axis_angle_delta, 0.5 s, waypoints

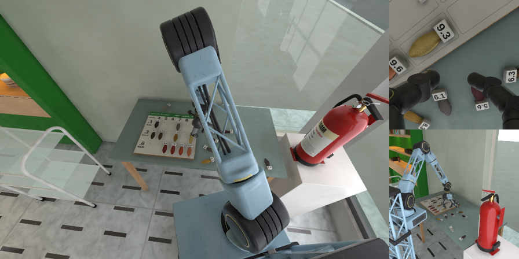R 630 5 77, 1 0 -100, 55 -84 0, 37, tips 0 -32 175, 30 124 157, 0 29 178, -30 118 163. Camera 14 186 916, 61 -14 -78, -23 -97 0

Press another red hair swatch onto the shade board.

position: -4.3 -10.2 -0.5; rotation: -0.01 0.02 1.00 17.1; gripper: 3.8; thumb: 0.0 0.1 0.0; index: 0.0 -0.1 0.1; middle: 0.0 -0.1 0.0; ring: 0.0 0.7 -0.6
